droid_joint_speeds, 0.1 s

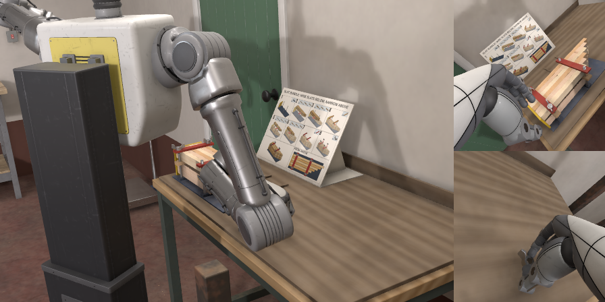R joints -8 28 -51 124 -23 -114 113, 328 -258 47, 0 0 -100, 38 -92 0, 5, tips 17 36 122, 19 67 124, 7 47 74, -11 44 66. L joints 85 95 -102 126 105 -28 -11, 521 339 315, -7 -7 -100, -66 75 0, 40, tips 14 -23 135, 24 -79 136, 6 -79 135, -11 -79 132. Torso joints 890. Base. Camera -868 -929 716, 79 54 -31, 54 -84 -8

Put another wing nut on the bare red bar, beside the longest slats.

[0.07, -0.76, 0.57, 0.16, -0.57, -0.05, -1.51, 1.00, 0.000, 0.000, 0.000, 0.000, 0.000, 0.000, 0.000, 0.000, -0.011, 0.000, 0.000, 0.000, 0.00, 0.00, 0.00, 0.00, 0.00, 0.00, 0.00, 0.61, 0.000, 0.000, 0.000, 0.000, 0.000, 0.000, 0.000, 0.000, 0.000, 0.000, 0.000, 0.000, 0.000, 0.000, 0.000, 0.00]
